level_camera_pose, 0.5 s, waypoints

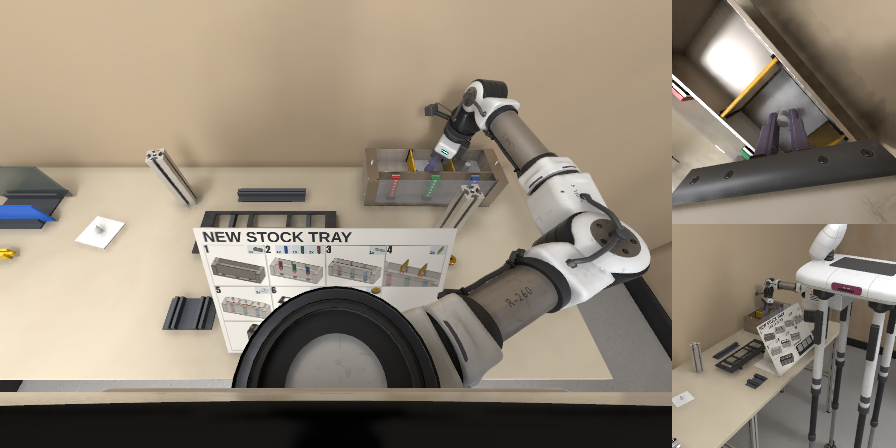R 270 529 536, -18 98 11, 52 0 86, 15. Base. Head 0 57. Camera 614, 0 84 54, 100 0 0
R567632384482598511552500586015 B500500500 E500500

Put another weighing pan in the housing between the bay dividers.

R567632384482598511552500586030
